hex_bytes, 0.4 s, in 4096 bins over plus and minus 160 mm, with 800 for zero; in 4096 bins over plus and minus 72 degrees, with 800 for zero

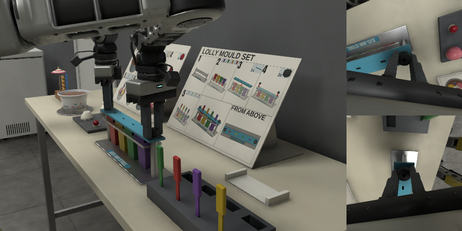R -49 256 769, 0 100 0, -69 0 -73, 24. L -193 256 1018, 0 100 0, 1 0 100, 24. Base. Camera 374, 0 27 96, 100 1 0

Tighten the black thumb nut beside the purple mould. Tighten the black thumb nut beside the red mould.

8047FA7F7801803422A9D7FD7FD7FF8007F8428A9B800800800
